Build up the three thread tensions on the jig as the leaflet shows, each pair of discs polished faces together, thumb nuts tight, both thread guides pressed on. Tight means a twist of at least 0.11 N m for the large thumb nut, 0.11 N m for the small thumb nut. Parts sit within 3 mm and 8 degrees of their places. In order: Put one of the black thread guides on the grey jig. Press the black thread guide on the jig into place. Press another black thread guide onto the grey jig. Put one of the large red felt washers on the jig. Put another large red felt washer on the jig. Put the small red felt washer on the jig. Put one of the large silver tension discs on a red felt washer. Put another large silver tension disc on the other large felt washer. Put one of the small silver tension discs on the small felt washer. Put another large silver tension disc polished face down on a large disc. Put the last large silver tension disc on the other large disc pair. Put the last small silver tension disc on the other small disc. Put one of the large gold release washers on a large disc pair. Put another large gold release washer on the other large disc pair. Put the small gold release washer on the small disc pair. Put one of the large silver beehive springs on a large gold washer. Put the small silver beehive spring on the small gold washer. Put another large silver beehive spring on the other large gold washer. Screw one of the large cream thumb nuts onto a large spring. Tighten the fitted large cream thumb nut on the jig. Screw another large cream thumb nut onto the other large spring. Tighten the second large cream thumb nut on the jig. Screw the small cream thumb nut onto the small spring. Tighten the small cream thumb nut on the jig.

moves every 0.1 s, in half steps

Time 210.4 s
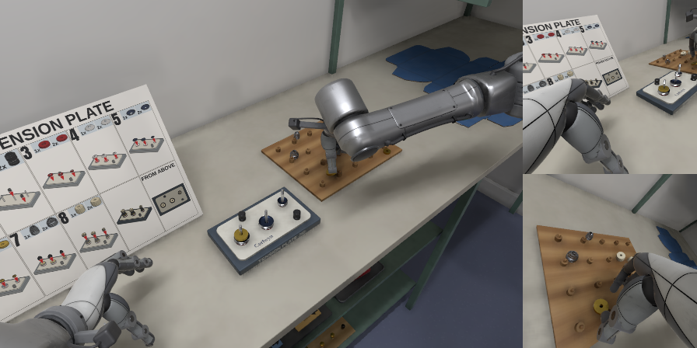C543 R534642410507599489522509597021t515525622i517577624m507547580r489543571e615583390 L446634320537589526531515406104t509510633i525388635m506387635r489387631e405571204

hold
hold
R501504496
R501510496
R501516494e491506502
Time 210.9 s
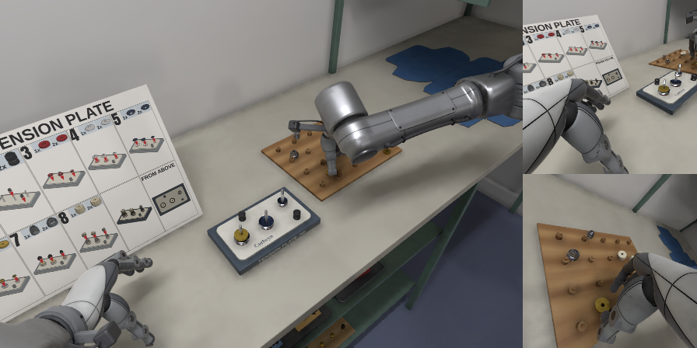C543 R534644409507599489522509597021t515525622i517577624m507547580r489543571e615584390 L446634320537589526531515406104t509510633i525388635m506387635r489387631e405572204

R501520494
R501522494
R503518497
R502514499
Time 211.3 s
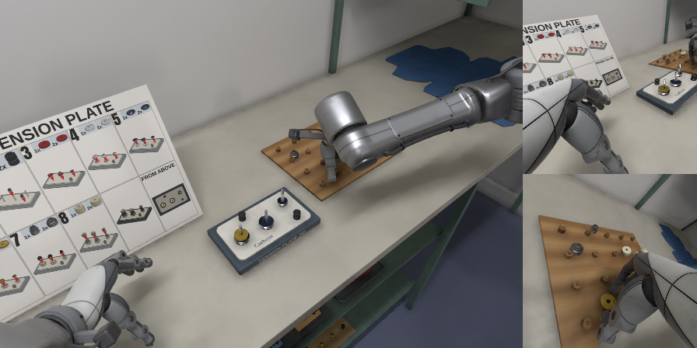C543 R534649409507599489522509597021t515525622i517577624m507547580r489543571e615585390 L445634320537589526531515406104t509510633i525388635m506387635r489387631e405572204

R502508499
R500504498
hold
hold
Rt501503500i501496500
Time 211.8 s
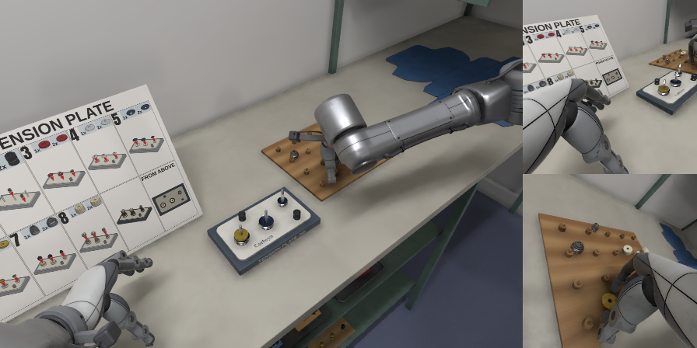C543 R534649409507599489522509597021t515525622i517577624m507547580r489543571e615586390 L446634320537589526531515406104t509510633i525388635m506387635r489387631e405572204

Rt501505500i501495500
Ri501495500
Rt500504500i500495500
Rt501504500i500495500
